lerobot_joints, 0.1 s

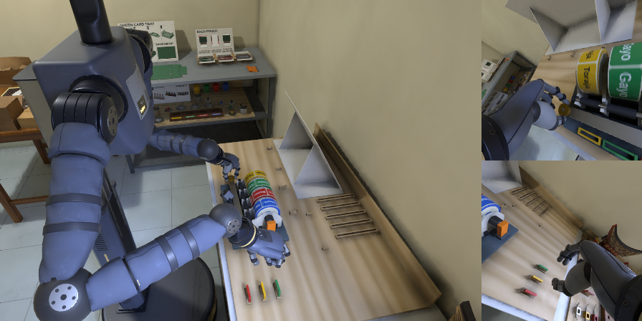R joints -4 59 -16 121 35 -57 32, 446 -318 187, 0 0 -100, 99 13 0, 36, tips 15 21 124, 23 72 125, 6 73 125, -10 40 66, -22 39 60. L joints -9 5 -35 110 -39 -97 82, 363 136 79, 0 0 -100, -61 -79 0, 6, tips 4 -31 124, 25 -61 126, 7 -45 69, -10 -42 62, -21 -41 56. Torso joints 848. Base. Camera 358 -786 891, 4 78 -62, 100 -5 -1
{"right_j1.pos": -3.7, "right_j2.pos": 59.3, "right_j3.pos": -16.2, "right_j4.pos": 120.6, "right_j5.pos": 35.0, "right_j6.pos": -57.4, "right_j7.pos": 32.1, "right_grip.pos": 38, "right_thumb_x.pos": 14.8, "right_thumb_y.pos": 20.9, "right_thumb_z.pos": 123.9, "right_index_x.pos": 23.4, "right_index_y.pos": 71.8, "right_index_z.pos": 125.1, "right_middle_x.pos": 6.0, "right_middle_y.pos": 72.5, "right_middle_z.pos": 125.2, "right_ring_x.pos": -10.0, "right_ring_y.pos": 39.9, "right_ring_z.pos": 66.4, "right_little_x.pos": -21.6, "right_little_y.pos": 38.6, "right_little_z.pos": 59.9, "left_j1.pos": -8.9, "left_j2.pos": 4.6, "left_j3.pos": -35.0, "left_j4.pos": 110.0, "left_j5.pos": -38.8, "left_j6.pos": -96.5, "left_j7.pos": 81.9, "left_grip.pos": 7, "left_thumb_x.pos": 4.4, "left_thumb_y.pos": -31.5, "left_thumb_z.pos": 124.2, "left_index_x.pos": 25.4, "left_index_y.pos": -61.1, "left_index_z.pos": 125.9, "left_middle_x.pos": 6.7, "left_middle_y.pos": -44.8, "left_middle_z.pos": 69.3, "left_ring_x.pos": -10.1, "left_ring_y.pos": -41.9, "left_ring_z.pos": 62.3, "left_little_x.pos": -21.1, "left_little_y.pos": -40.9, "left_little_z.pos": 56.2, "t1.pos": 847.7, "forward.pos": 0.0, "left.pos": 0.0, "turn_left.pos": 0.0}

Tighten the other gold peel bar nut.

{"right_j1.pos": -3.7, "right_j2.pos": 59.3, "right_j3.pos": -16.2, "right_j4.pos": 120.6, "right_j5.pos": 35.0, "right_j6.pos": -57.4, "right_j7.pos": 32.1, "right_grip.pos": 38, "right_thumb_x.pos": 15.1, "right_thumb_y.pos": 20.7, "right_thumb_z.pos": 123.9, "right_index_x.pos": 23.4, "right_index_y.pos": 71.9, "right_index_z.pos": 125.1, "right_middle_x.pos": 6.7, "right_middle_y.pos": 73.1, "right_middle_z.pos": 124.8, "right_ring_x.pos": -10.0, "right_ring_y.pos": 39.9, "right_ring_z.pos": 66.4, "right_little_x.pos": -21.5, "right_little_y.pos": 38.6, "right_little_z.pos": 60.0, "left_j1.pos": -9.0, "left_j2.pos": 4.6, "left_j3.pos": -35.0, "left_j4.pos": 109.9, "left_j5.pos": -38.7, "left_j6.pos": -96.5, "left_j7.pos": 81.9, "left_grip.pos": 0, "left_thumb_x.pos": 6.4, "left_thumb_y.pos": -44.2, "left_thumb_z.pos": 122.2, "left_index_x.pos": 24.4, "left_index_y.pos": -48.1, "left_index_z.pos": 121.8, "left_middle_x.pos": 6.6, "left_middle_y.pos": -44.9, "left_middle_z.pos": 68.6, "left_ring_x.pos": -10.1, "left_ring_y.pos": -41.9, "left_ring_z.pos": 62.3, "left_little_x.pos": -20.8, "left_little_y.pos": -41.0, "left_little_z.pos": 56.3, "t1.pos": 847.7, "forward.pos": 0.1, "left.pos": 0.0, "turn_left.pos": 0.0}
